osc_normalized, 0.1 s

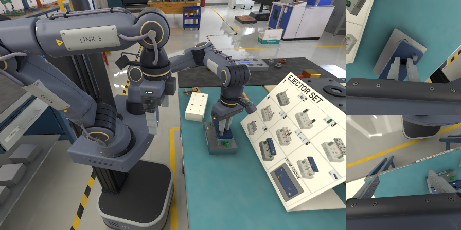R 302 -243 281, 0 0 -100, 0 100 0, 110. L 500 -60 107, 0 1 -100, -76 -65 -1, 15. Base. Camera 433 -616 589, -19 76 -62, 97 22 -2

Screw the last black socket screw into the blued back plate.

[0.000, 0.000, 0.000, 0.000, 0.000, 0.000, -1.00, -0.004, 0.000, 0.032, 0.000, 0.000, 0.000, 0.71, 0.000, 0.000, 0.000]
